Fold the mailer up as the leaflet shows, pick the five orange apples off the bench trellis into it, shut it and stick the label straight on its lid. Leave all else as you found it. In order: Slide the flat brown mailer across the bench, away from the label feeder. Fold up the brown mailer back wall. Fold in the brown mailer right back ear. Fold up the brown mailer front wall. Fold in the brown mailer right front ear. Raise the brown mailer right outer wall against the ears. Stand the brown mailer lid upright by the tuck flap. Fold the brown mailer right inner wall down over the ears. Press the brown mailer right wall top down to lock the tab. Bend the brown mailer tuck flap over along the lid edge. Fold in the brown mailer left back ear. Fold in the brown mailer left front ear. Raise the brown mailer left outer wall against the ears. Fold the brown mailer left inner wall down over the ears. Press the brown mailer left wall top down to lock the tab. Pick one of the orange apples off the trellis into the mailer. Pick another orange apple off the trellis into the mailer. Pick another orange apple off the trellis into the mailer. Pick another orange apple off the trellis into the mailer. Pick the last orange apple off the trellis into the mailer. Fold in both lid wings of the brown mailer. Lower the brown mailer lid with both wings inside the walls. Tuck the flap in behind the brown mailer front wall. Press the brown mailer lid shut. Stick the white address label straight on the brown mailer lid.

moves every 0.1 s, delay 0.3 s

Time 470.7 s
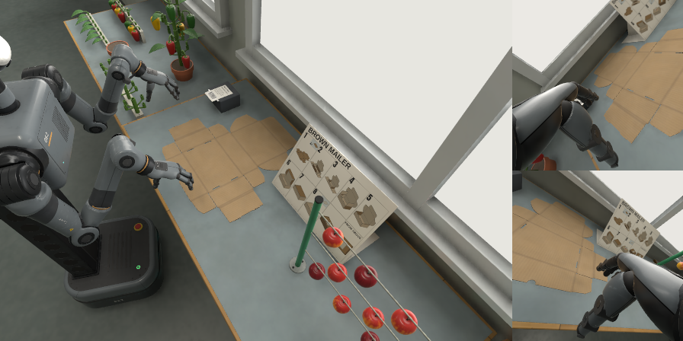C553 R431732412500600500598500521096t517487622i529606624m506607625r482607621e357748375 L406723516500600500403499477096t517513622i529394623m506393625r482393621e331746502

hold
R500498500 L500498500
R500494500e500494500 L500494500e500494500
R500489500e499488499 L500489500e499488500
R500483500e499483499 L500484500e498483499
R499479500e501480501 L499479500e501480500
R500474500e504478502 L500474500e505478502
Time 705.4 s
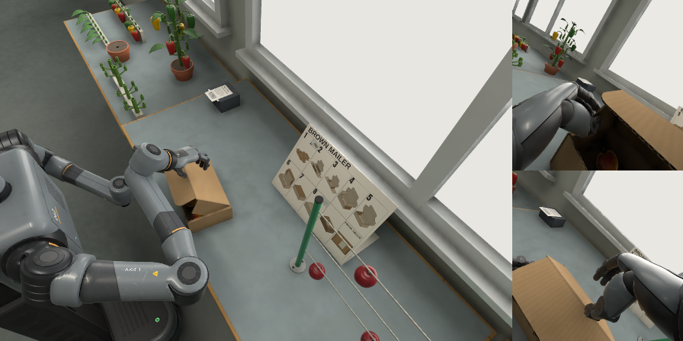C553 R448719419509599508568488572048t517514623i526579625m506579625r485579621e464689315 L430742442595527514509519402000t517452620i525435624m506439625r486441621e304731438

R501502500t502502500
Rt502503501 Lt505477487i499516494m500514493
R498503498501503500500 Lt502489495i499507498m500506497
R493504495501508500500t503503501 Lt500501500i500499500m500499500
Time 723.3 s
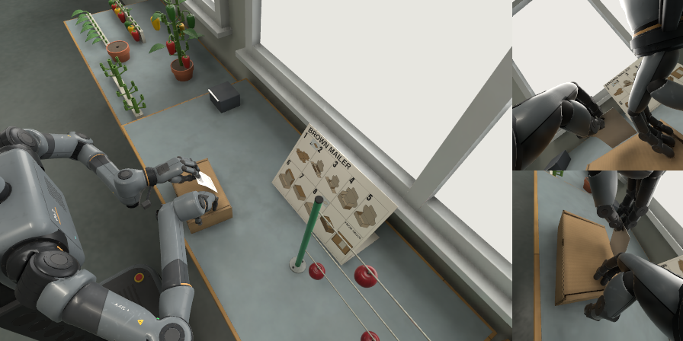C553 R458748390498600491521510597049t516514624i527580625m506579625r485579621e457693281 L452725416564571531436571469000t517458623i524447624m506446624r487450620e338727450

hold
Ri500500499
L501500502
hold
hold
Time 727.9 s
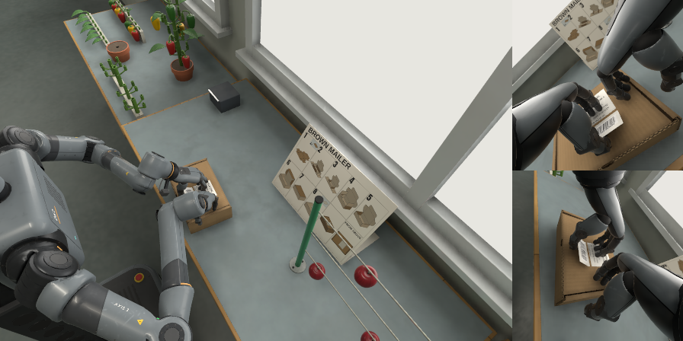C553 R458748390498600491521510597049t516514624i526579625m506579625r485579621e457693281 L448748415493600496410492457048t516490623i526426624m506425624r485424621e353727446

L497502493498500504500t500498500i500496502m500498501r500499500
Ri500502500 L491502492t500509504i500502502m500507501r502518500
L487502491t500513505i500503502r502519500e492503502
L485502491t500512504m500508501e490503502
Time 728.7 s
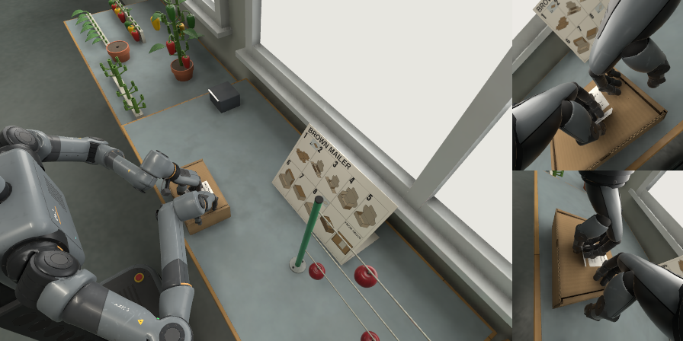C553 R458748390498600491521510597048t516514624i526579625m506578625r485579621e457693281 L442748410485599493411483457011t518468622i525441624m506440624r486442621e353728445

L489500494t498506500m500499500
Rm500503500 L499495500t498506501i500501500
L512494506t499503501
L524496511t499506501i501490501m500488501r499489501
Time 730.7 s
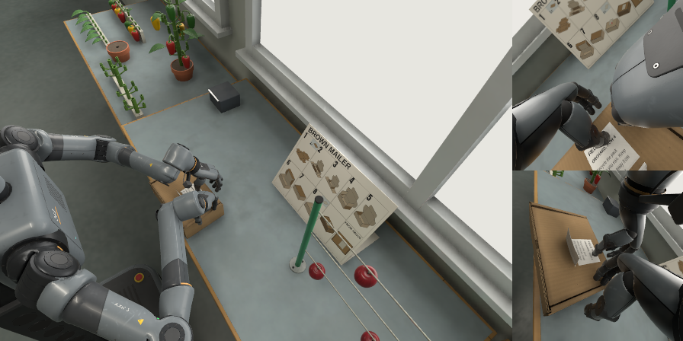C553 R458748391498600491521509597048t516514624i526578624m506579624r485579621e457694281 L459749418484598492411482458048t517483624i527415625m506421625r485424621e364723444

hold
R500500498 L500497500t500504500i500497500m500496500r500495500
R501488497499501501500 L499485501500500499500t500510500i501491500m500491500r499490500
R503475495501504501500 L496473504500499498500t500515500i501486500m500485500r499485500e500493508
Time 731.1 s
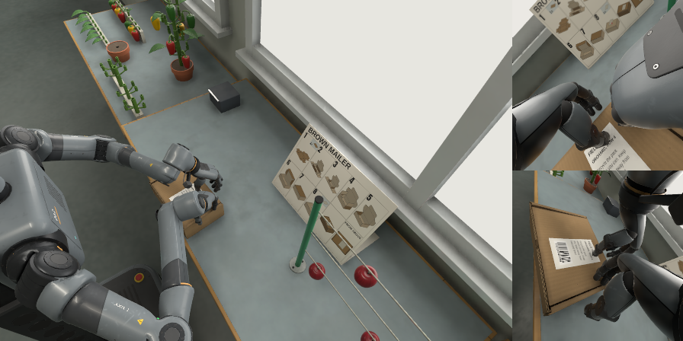C553 R458748391498600491521509597048t516514624i526578624m506579625r485579621e457693281 L459749418484598492411482457043t517483624i526423625m506423625r485424621e364723444

R511471488505511503500 L487471516500498493500t500515500i501485500m500485500r499485500
R519475480510518506500 L479474529501497488500m500490500
R526478474513524507500 L473477538501496485500
R528480472514527508500e477473461 L471477543500495483500t500502500r500499500
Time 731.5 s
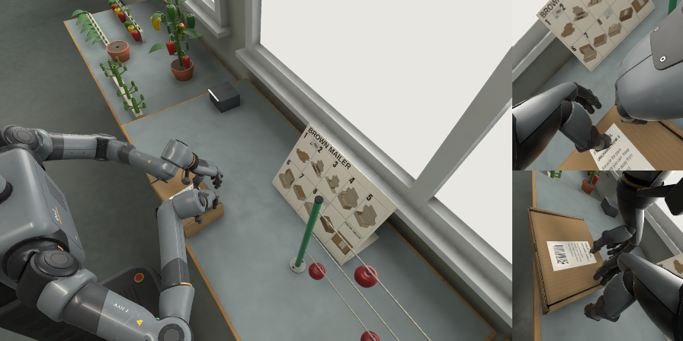C553 R459741389496600493525508596049t516514624i526579625m506579625r485579621e456689277 L458741419487599492411485457065t517493624i527413625m506412625r484412621e362721447

R524484475512523507500e479471469 L471479545500495483500
R519488481509518505500e483477479 L471480544501495484500
R510494491505509503500e492490491 L476483537501496486500
L482488528500497489500
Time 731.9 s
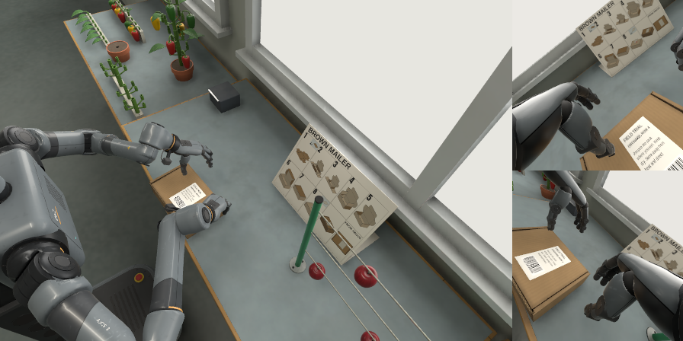C553 R470732378487598515558496582049t516514624i526579625m506579625r485579621e447678261 L447730437512599493413507451079t517501624i528405625m506405625r483405621e339724453

L491495515500498494500
hold
hold
hold
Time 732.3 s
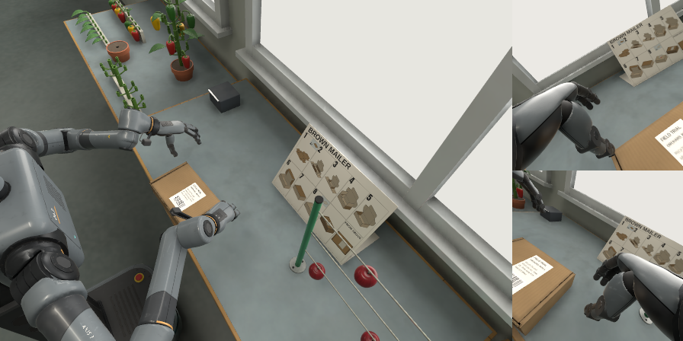C553 R473729375485596522567493574049t516514624i526579625m506579625r485579621e445675258 L438723451531595495419524446080t517501624i528405625m506405625r483405621e322724453

hold
hold
hold
L500500499
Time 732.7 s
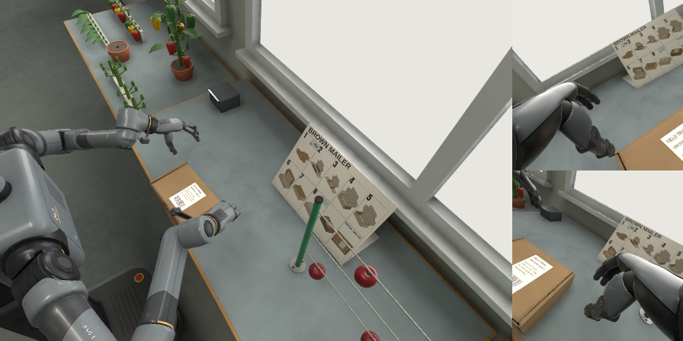C553 R473730375485596522567493574049t516514624i526579625m506579625r485579621e445675258 L438723452531595496419524446080t517501624i528405625m506405625r483405621e323724453

hold
hold
L499500498r500501500
R499501503499495498500 L497503489500500503500t500495500i500505500m500506500r501506500
R498503506498488497500 L496506478499499506500t500489500i499511500m500512500r501512500
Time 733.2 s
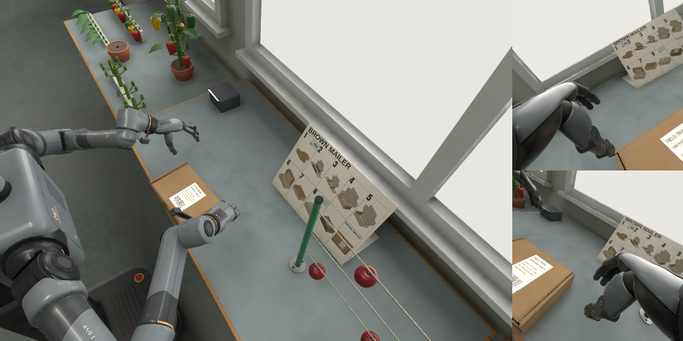C553 R473730375485596522567493574049t516514624i526579625m506579625r485579621e445675258 L438723451531595496419524446080t517501624i528405625m506405625r483405621e323724453

R497504507497485497500 L495510467498498508500t500489500i499511500m500512500r501512500
R497504506497486497500 L494513459498498510500t500489500i499511500m500512500r501512500
R496504506497486497500 L493512456499498511500t500490500i499510500m500505500r500505500
R496504507497485496500 L492512456499498511500t500497500i500504500m500505500r500505500
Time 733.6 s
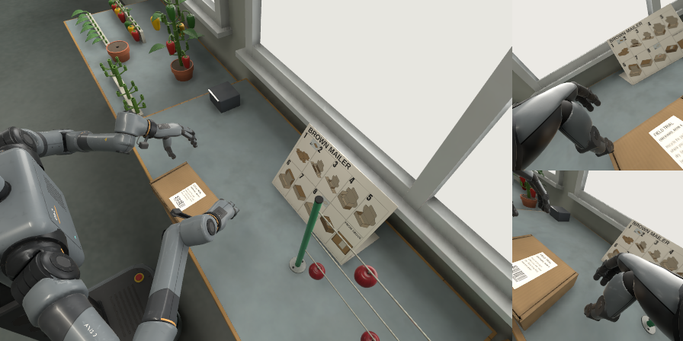C553 R473731377486597517555493583049t516514624i526579625m506579625r485579621e447676261 L436726442524597495419517444061t517493624i527415625m506415625r484415621e326725452

R497504507497486496500 L492513456498498511500t500498500i500504500m500503500r500503500
R496504507497486497500 L492513456498498512500t500498500m500503500
R497504507497486497500 L493513456498498512500t500494499i500505499
R497503507497486497500 L493513456498498511500t500499500i500501500e531507483
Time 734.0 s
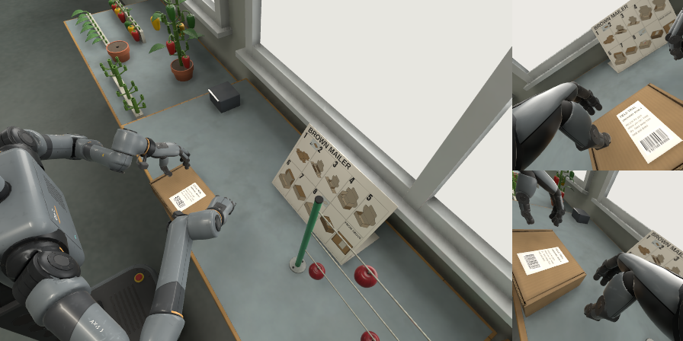C553 R471733380488599510535495593049t516514624i526579625m506579625r485579621e450678265 L433732423509599493419503441047t517486624i526422625m506422625r485422621e338729448

R496504507497485497500 L493514457498498511500t500499500e530501490
R496504506497485496500 L494515463498498510500e530482511
R496503507497486496500 L496519478499499506500e517480517
R496504508497486497500 L497522493e499493508
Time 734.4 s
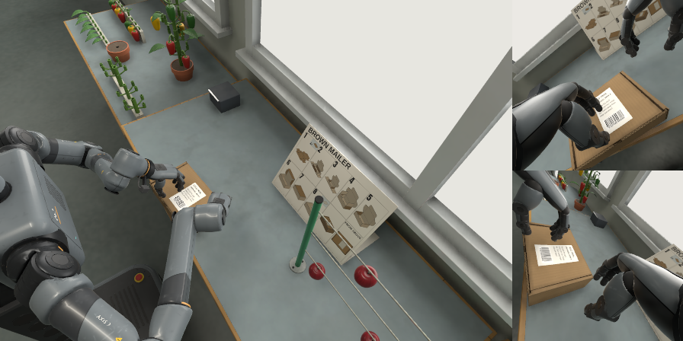C553 R470735383491600503514498599049t516514624i526579625m506579625r485579621e454681270 L429738403492599490422488439042t517483624i526425625m506424625r485424621e351731442

R496504507497486497500 L498521498499500501500e492502502
R495503507497486497500 L500516500
R496504506497486497500 L506508505
R497504506497487496500 L511505508i500498500
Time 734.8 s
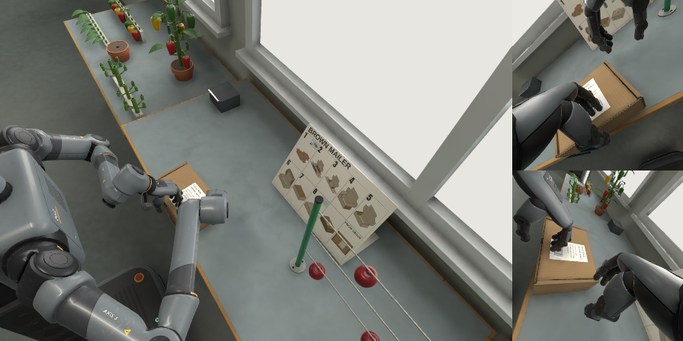C553 R468736386497600497492502600049t516514624i526579625m506579625r485579621e457683276 L427746397486598489424483438042t517483624i526424625m506424625r485424621e354726446

R499503504498492498500 L515504511
L516504513i501492501m500497501
L516504513i501491501m500496501
L515504512i501489501m500495501
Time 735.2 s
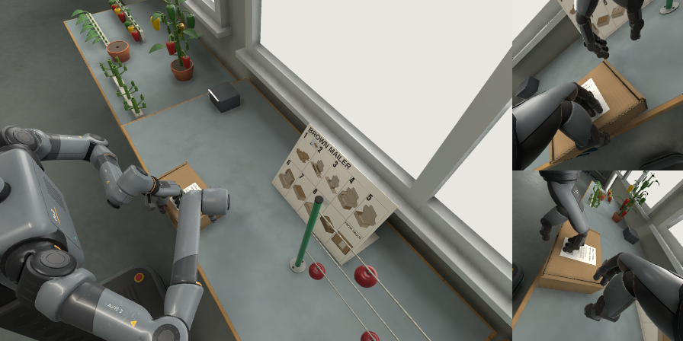C553 R467738388502600493474507596049t516514624i526579625m506579625r485579621e459685281 L431748400487599489423483438038t517483624i526430624m506427624r485424621e354726447

L509504508i501488502m500494502
R501501501 Li501488502
Li501487502m500494502
Li501487501
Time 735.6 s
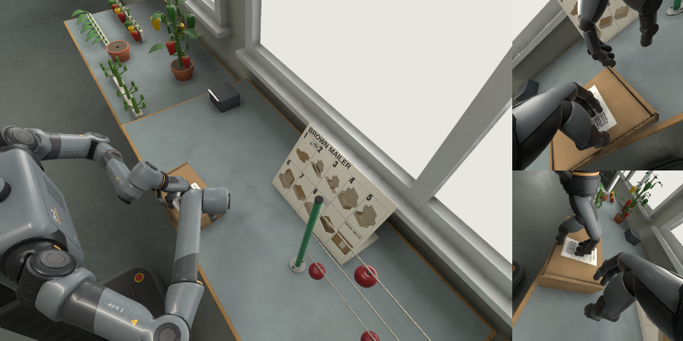C553 R467738387502600493474507596049t516514624i526579625m506579625r485579621e459685281 L437747403487599489423483438039t517483624i526429624m506426624r485424621e356724447

Li501487501m500494501
Li501487501
R502501502 Li501487501
R503501502
hold
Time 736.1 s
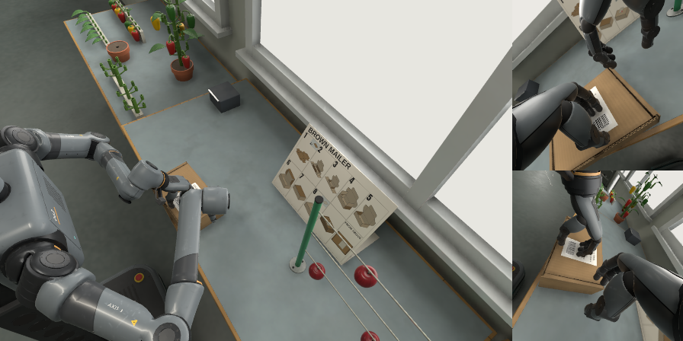C553 R467738388502600493474507596049t516514624i526579625m506579625r485579621e459685281 L437747403488599489423484438041t517482624i526426624m506424624r485424621e356724447

Li501487501
hold
Li501486500m500497501
R497504499
R488510495 Lm500498501
R483515492
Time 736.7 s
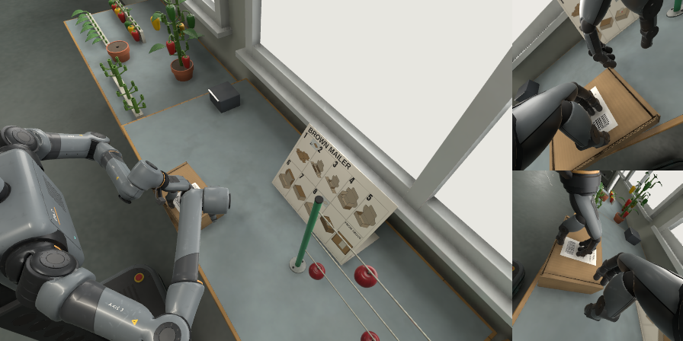C553 R467738388502600493474507596049t516514624i526579625m506579625r485579621e459685281 L437747403488599489423484438043t517483624i526425625m506422625r485424621e356724447

R481515491 Lm500498501
R483515492 Li501489501
R489514495 Li501490501
R495512498500501500500 Lm500499501
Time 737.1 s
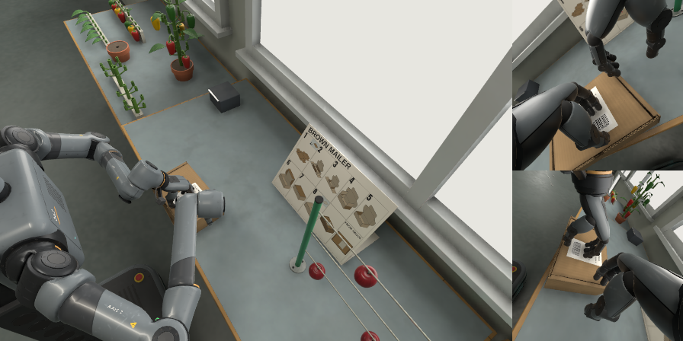C553 R461742385502600493474507596049t516514624i526579625m506579625r485579621e457686277 L437747403488599489423484438044t517483624i526422624m506423625r485424621e356724447

R499512500 Li501491501
R501509500 L504507505
R501505500m500501500 L510507509m500499500
L514507513i501490501
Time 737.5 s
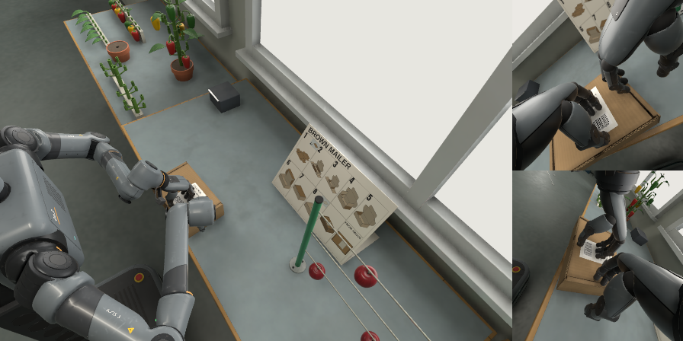C553 R457747383502600494475507597049t516514624i526579625m506579625r485579621e456688275 L437747403488599490423484438044t517483624i526422625m506423625r485424621e356724447

L515507514
L515507515
Rm500502501 L514507515i501487501e504494504
L514507514i501486500
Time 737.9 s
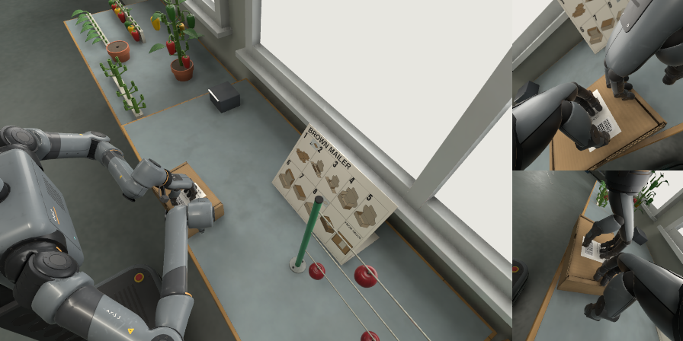C553 R456748383502600494475506597048t516514624i526579625m506578624r485579621e455688275 L441747406488599489423484438041t517483624i526426625m506424625r485424621e358723448

L514507515
L511507512i501485500
L506507507
Rm500503501 Li501486501
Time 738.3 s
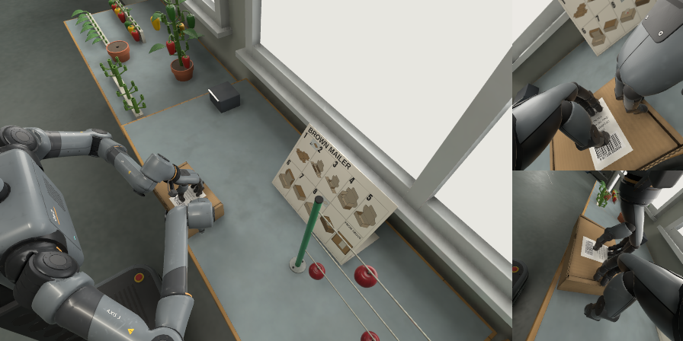C553 R456748383502600494475506597048t516514624i526579625m506578624r485579621e455688275 L446747411488599489423484438041t517483624i526426625m506424625r485424621e360720449

Rm500503502
hold
R502497500t500495500i501506501m500510502r499506500 L501501503t500506500i502480500m500491500r500495500
R502484500499499501500t500489500i501511500m500517501r499511500 L501490504t500511500i503473498m500484500r499489500
R505475500500503502500t500485500i501514500m500521499r499515500e501485496 L496481507500499499500t500516500i503470495m500483499r499484500
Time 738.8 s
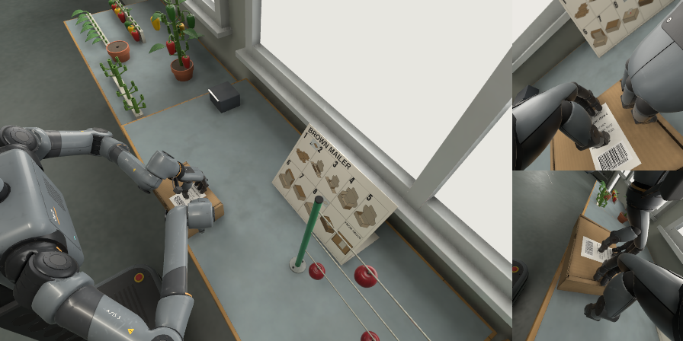C553 R456748383502600495475506597049t516514624i526579625m506579624r485579621e455688275 L448747413488599489423484438042t517483624i526424624m506424625r485424621e360720449

R509474497502511504500m500509499e498482491 L487475511501498495500t500514500i501490499r499486500
R514478493504520507500m500501499 L478476518502497492500i500505502m500495500
R519483491506527509500 L471479526503497489500i499512503
R522487490507530510500 L468482530504496487500e449496519
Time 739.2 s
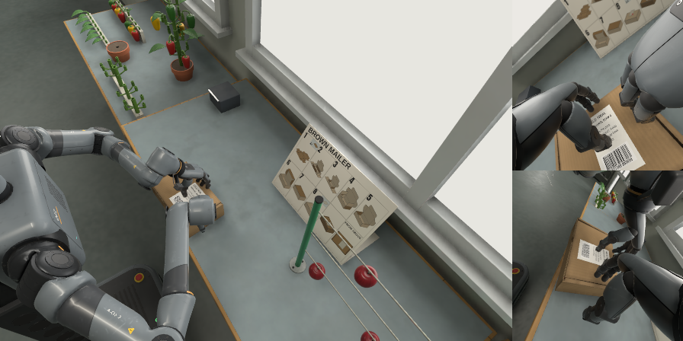C553 R458741383500600495479505598075t516502624i528591625m506597625r483592621e455682273 L447741415489599489424485437077t517495624i529395622m506408624r484411621e359719451

R523487490507530510500 L467483531504496486500
R519489492506525508500 L471485527504496487500
R511493495504517505500 L479489519503497491500
R507497496503511503500 L486490513502499493500e472512490
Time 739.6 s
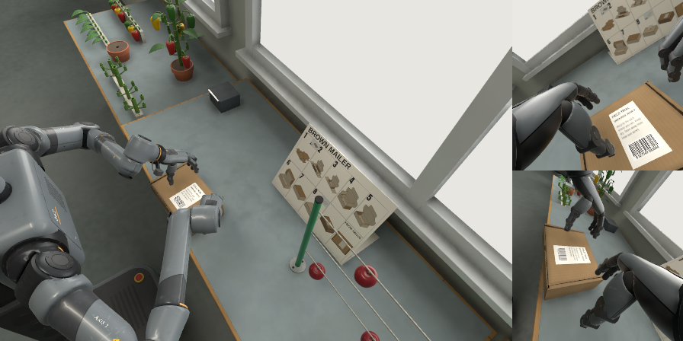C553 R467733379486599507520496598080t516498624i528594625m506595625r483595621e450676264 L435732427508600494426502433080t517501624i528405625m506405625r483405621e337718459

R507498497502508502500 L489491511502500493500e480548454
R506498497501507502500 L488492512502499493500e490570419
R503498498501504501500 L487493513502497494500e500562405
R501499499 L488493512502497495500e512544400
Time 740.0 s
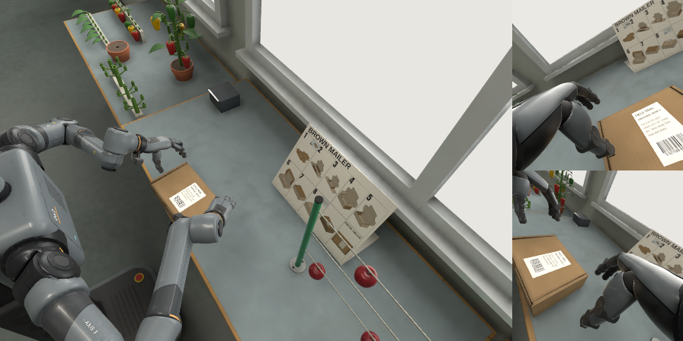C553 R471730377481597516543493590080t516498624i528594625m506595625r483595621e447673261 L427726435522597499429516431080t517501624i528405625m506405625r483405621e324726451

R501500500500500500500 L489494511502498496500e520526403
L493498507502498498500e515511437
L498501503e506502477
L500501501
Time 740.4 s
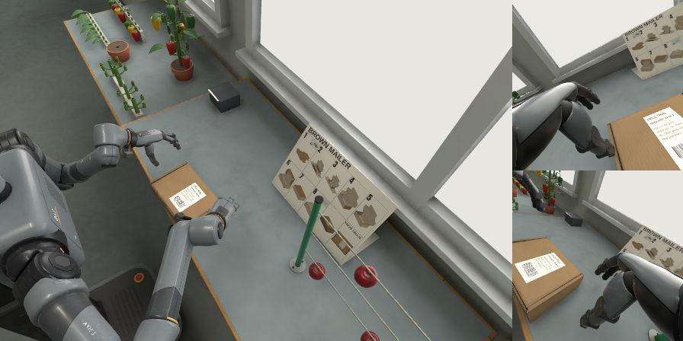C553 R472730377481596518548493587080t516498624i528594625m506595625r483595621e447673260 L421723441531595501433523429080t517501624i528405625m506405625r483405621e327746409

hold
hold
hold
R499500499 L501500499
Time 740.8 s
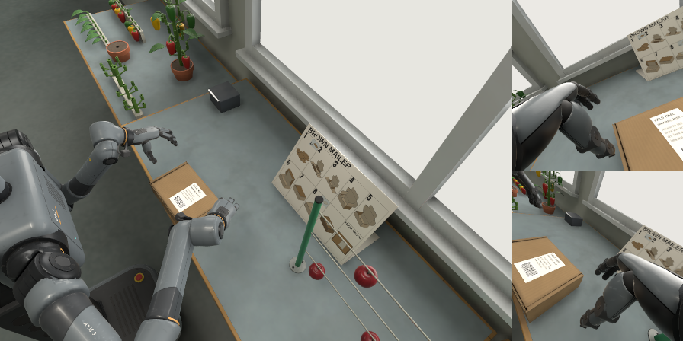C553 R473730377481596518548493587080t516498624i528594625m506595625r483595621e447673260 L420723442532595503434524429080t517501624i528405625m506405625r483405621e329747404

R498499499 L501500499
hold
L500500499
hold
